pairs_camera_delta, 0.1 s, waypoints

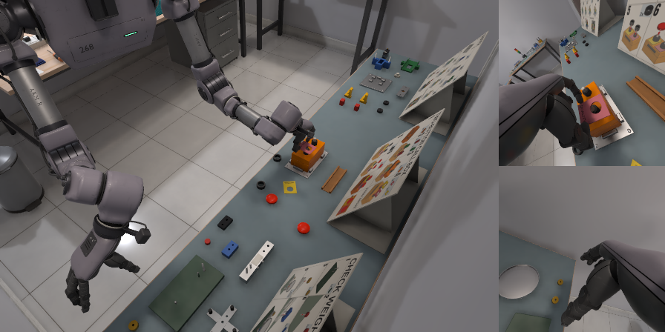R -295 253 706, 8 75 66, -76 48 -45, 96, tips 15 -12 123, 26 105 124, 5 106 125, -16 106 122, -40 102 103. L 186 -73 1181, 3 69 72, -55 61 -56, 23, tips 15 -20 109, 23 -72 110, 5 -45 63, -12 -43 56, -28 -40 51. Base. Camera 1720, -2 -68 -73

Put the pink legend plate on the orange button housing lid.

R: position x=+0 y=+0 z=+0 | L: position x=-6 y=-7 z=+19 rotation rx=+0.3 ry=-3.5 rz=-2.9 grip=-15 thumb thumb_x=+4 thumb_y=-22 thumb_z=-8 index index_x=-1 index_y=+20 index_z=-9 middle middle_x=+0 middle_y=+0 middle_z=+0 ring ring_x=+0 ring_y=+0 ring_z=+0 little little_x=+0 little_y=+0 little_z=+0 | base forward=+0 left=+0 turn_left=+0.0
